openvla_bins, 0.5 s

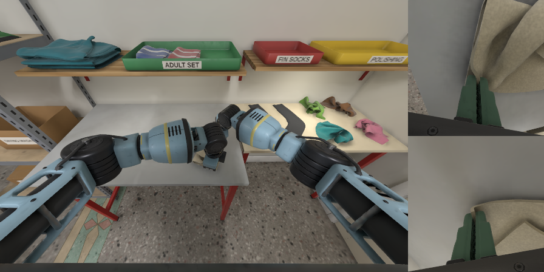R 66 -14 730, -17 31 93, 1 95 -32, 2. L 42 123 590, 6 57 82, 34 -78 52, 3. Base. Head 0 46. Camera 1298, 0 -70 -72

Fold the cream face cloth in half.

128 128 128 128 128 128 0 128 130 131 158 136 122 1 128 128 128 128 128
